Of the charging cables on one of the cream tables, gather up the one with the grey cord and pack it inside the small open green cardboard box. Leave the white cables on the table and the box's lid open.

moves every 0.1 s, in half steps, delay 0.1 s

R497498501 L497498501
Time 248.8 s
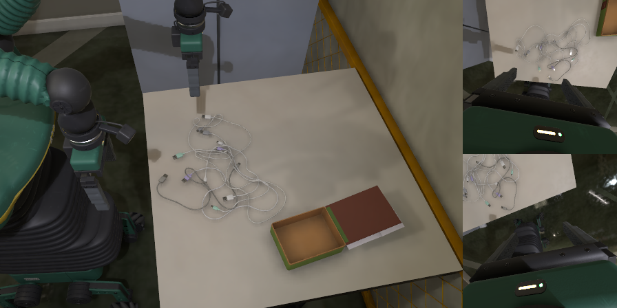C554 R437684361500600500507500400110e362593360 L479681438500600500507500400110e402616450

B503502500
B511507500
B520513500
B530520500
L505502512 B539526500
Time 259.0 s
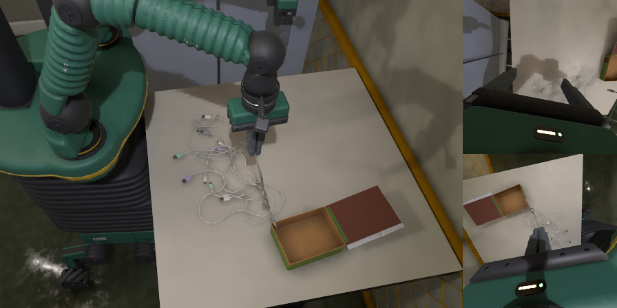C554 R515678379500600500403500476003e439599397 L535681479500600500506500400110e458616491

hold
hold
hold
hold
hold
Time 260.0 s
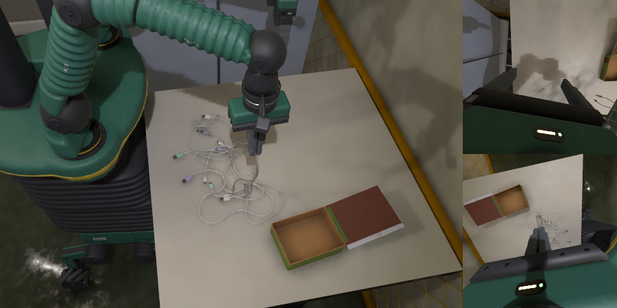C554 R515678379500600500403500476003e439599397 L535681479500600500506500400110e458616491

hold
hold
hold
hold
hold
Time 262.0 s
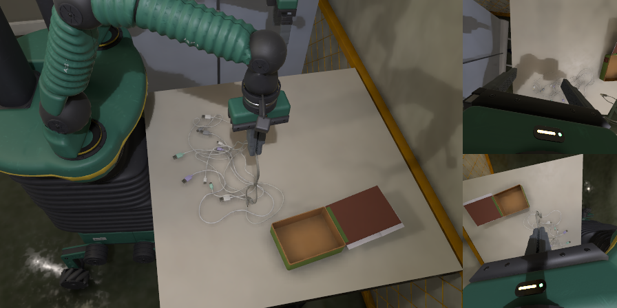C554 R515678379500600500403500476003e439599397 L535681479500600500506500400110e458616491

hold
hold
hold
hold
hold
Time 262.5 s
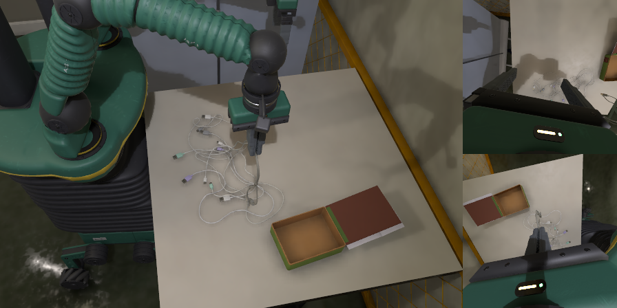C554 R515678379500600500403500476003e439599397 L535681479500600500506500400110e458616491

hold
hold
hold
hold
hold
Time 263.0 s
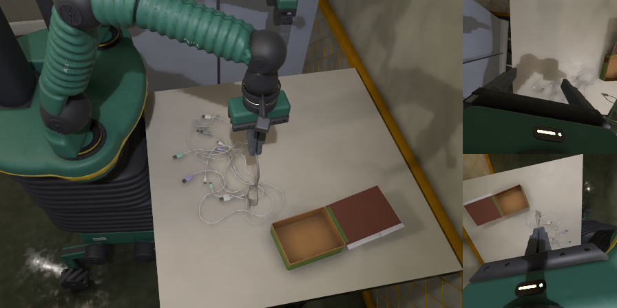C554 R515678379500600500403500476003e439599397 L535681479500600500506500400110e458616491

hold
hold
hold
hold
hold
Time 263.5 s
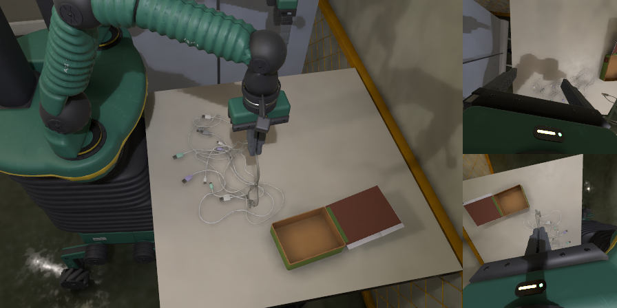C554 R515678379500600500403500476003e439599397 L535681479500600500506500400110e458616491

hold
hold
hold
hold
hold
R508496498500520500500
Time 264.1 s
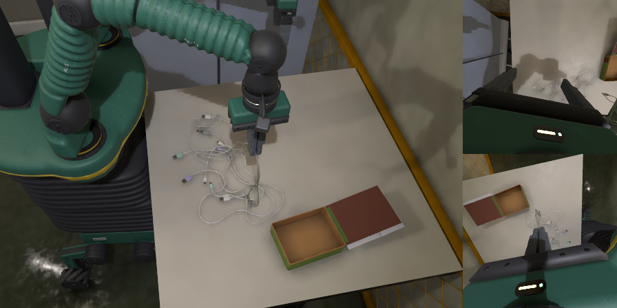C554 R515678379500600500403500476003e439599397 L535681479500600500506500400110e458616491

R519496495500544500500
R531498490500566500500
R537500489500580500500
R539498486500588500500
R540498484500592500500
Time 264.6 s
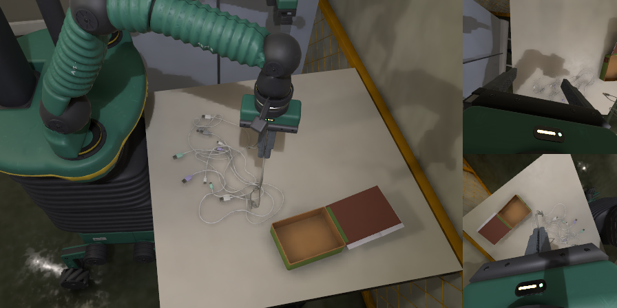C554 R523678376499600500404499529003e449604397 L535681479500600500506500400110e458616491

R540498484498592499500
R539500486498592499500
R539500486499592497500
R540500487499586497500
R540502487499564495500
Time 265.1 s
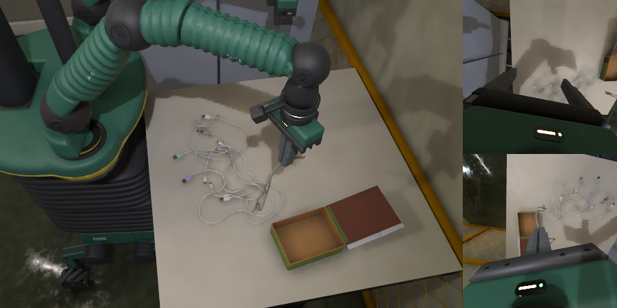C554 R534679372499600501459499591003e461613397 L535681479500600500506500400110e457616491

R543504486498540492500
R547506483497518489500
R552510482496506486500
R552512482497500485500
R551512481496498486500
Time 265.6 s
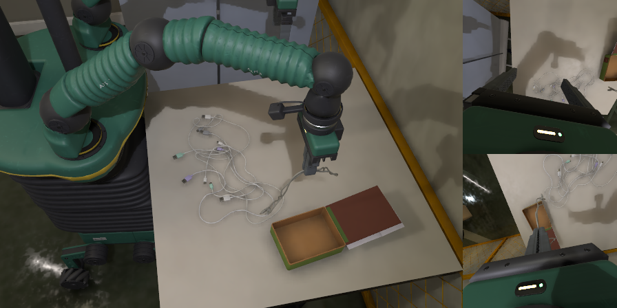C554 R548681367507600499484503599003e469622394 L535681479500600500506500400110e457616491

R544510484496498486500
R534508490497500489500
R517502494
hold
hold
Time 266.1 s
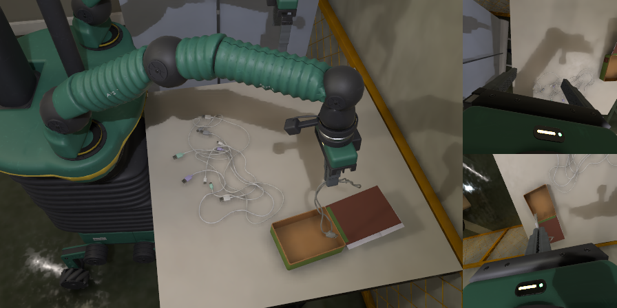C554 R557684363515599497484506599002e472627391 L535681479500600500506500400110e457616491

hold
hold
hold
hold
R495496504
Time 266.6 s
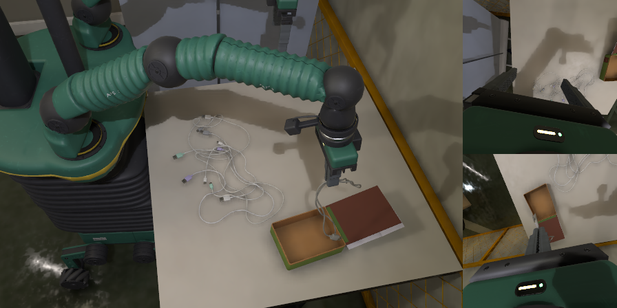C554 R557684364516599497484506599002e472627391 L535681479500600500506500400110e457616491

hold
hold
hold
hold
hold
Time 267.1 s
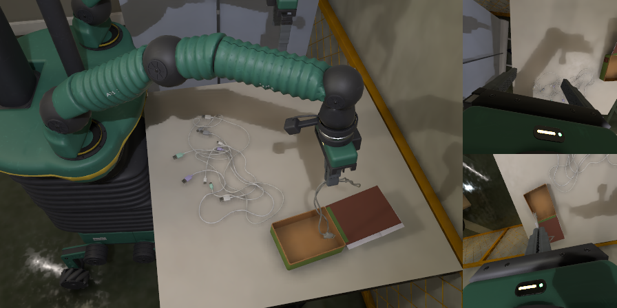C554 R557684364516599497484506599002e472626392 L535681479500600500506500400110e457616491

hold
hold
hold
hold
hold
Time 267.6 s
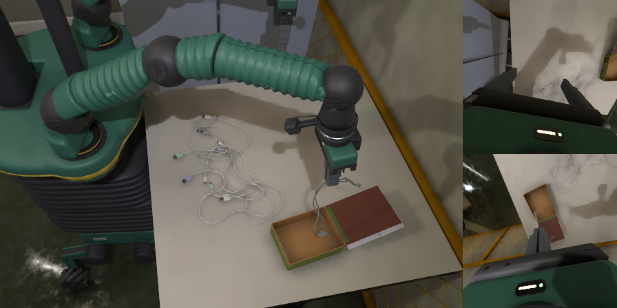C554 R557684364516599497484506599002e472626391 L535681479500600500506500400110e457616491

hold
hold
hold
hold
hold
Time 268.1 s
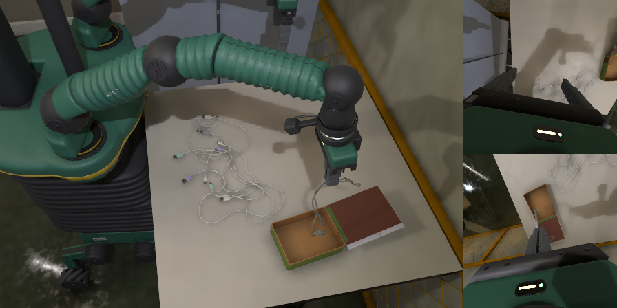C554 R557684364516599497484506599002e472626391 L535681479500600500506500400110e457616491

hold
hold
hold
hold
hold
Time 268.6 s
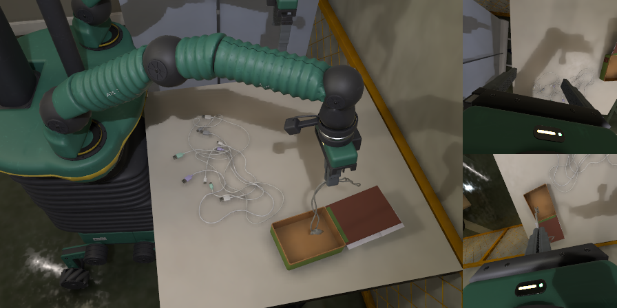C554 R557684364516599497484506599002e472626391 L535681479500600500506500400110e457616491

hold
hold
hold
hold
hold
